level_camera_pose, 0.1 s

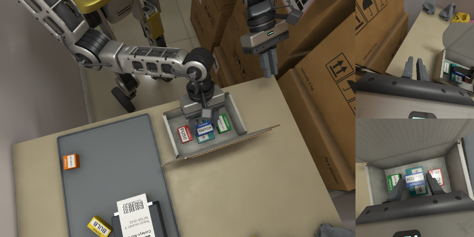R 84 588 144, 16 87 -47, -94 0 -33, 58. L 264 509 282, 37 64 -67, -88 0 -48, 11. Base. Camera 642, 1 96 27, 100 -1 0
R521647286516587453406500467058 L566627320537564433412500452011 B500500500

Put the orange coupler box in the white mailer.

R518636286516587453405500468058
